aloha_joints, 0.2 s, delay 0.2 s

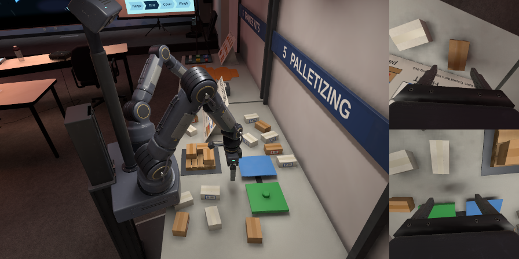R joints -15 33 -12 118 -25 34 45, 398 -176 131, 0 0 -100, 32 95 0, 101. L joints 29 40 -9 85 -15 44 -30, 449 481 90, 0 0 -100, 8 100 0, 82. Torso joints 581. Base. Camera 21 -894 919, 24 79 -57, 94 -34 -7
[0.500, 0.702, -0.161, 1.492, -0.261, 0.767, -0.521, 0.75, -0.255, 0.580, -0.201, 2.054, -0.439, 0.589, 0.791, 0.92, 0.581, 0.000, 0.000, 0.000]

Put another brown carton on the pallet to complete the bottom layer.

[0.519, 0.742, -0.155, 1.454, -0.258, 0.755, -0.536, 0.75, -0.220, 0.571, -0.205, 2.040, -0.440, 0.599, 0.749, 0.92, 0.582, 0.000, 0.000, 0.000]
